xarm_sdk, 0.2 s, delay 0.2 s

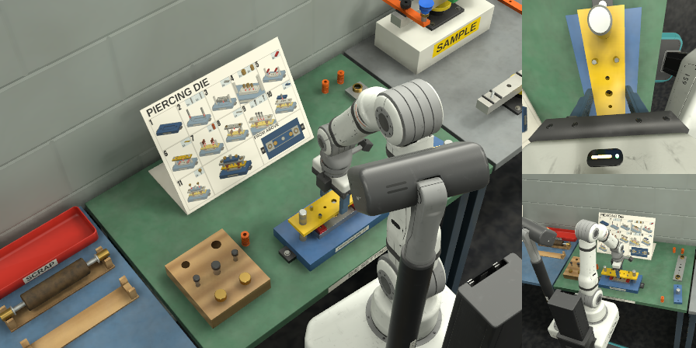R 377 -45 99, 0 0 -100, -100 -9 0, 58. Base. Camera -519 674 1556, 56 -33 -76, -55 -83 -5
arm.set_servo_cartesian([377.1, -45.0, 98.7, -179.8, 0.0, -85.0])
arm.set_gripper_position(448)
base.move(0.0, 0.0, 0.0)

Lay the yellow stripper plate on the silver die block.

arm.set_servo_cartesian([376.4, -44.5, 74.0, -179.8, 0.1, -85.0])
arm.set_gripper_position(375)
base.move(-0.1, 0.0, 0.0)
